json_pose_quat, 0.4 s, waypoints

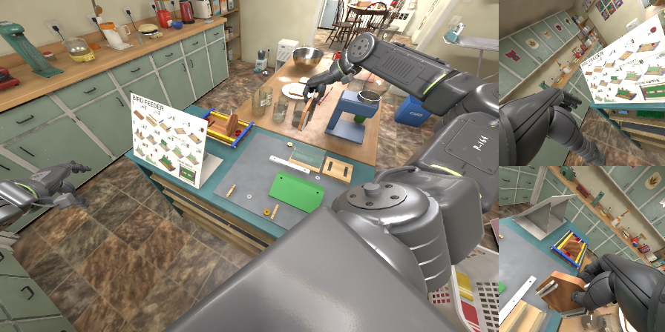R 443 -550 302, 0 0 -100, 94 35 0, 7, tips 13 28 104, 21 47 106, 4 47 105, -8 36 47, -18 35 43. L 532 171 276, 25 -6 -97, -93 25 -26, 81, tips 13 10 103, 18 -89 104, 3 -90 105, -11 -90 102, -24 -88 86. Base. Head -35 52. Camera 113 -45 640, 50 -35 -79, -57 -82 0
{"right": {"position": [0.443, -0.550, 0.302], "rotation": [0.001, -0.569, -0.822, -0.001], "gripper": 0.007, "thumb": [0.013, 0.028, 0.104], "index": [0.021, 0.047, 0.106], "middle": [0.004, 0.047, 0.105], "ring": [-0.008, 0.036, 0.047], "little": [-0.018, 0.035, 0.043]}, "left": {"position": [0.532, 0.171, 0.276], "rotation": [0.081, -0.603, 0.787, -0.103], "gripper": 0.081, "thumb": [0.013, 0.010, 0.103], "index": [0.018, -0.089, 0.104], "middle": [0.003, -0.090, 0.105], "ring": [-0.011, -0.090, 0.102], "little": [-0.024, -0.088, 0.086]}, "base": [0.000, 0.000, 0.000], "head": [-0.611, 0.907]}

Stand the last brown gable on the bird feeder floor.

{"right": {"position": [0.444, -0.550, 0.303], "gripper": 0.000, "thumb": [0.013, 0.047, 0.097], "index": [0.018, 0.037, 0.102], "middle": [0.004, 0.039, 0.101], "ring": [-0.008, 0.035, 0.047]}, "left": {"position": [0.533, 0.172, 0.276], "rotation": [0.080, -0.603, 0.787, -0.103]}, "base": [0.094, 0.041, 0.038]}
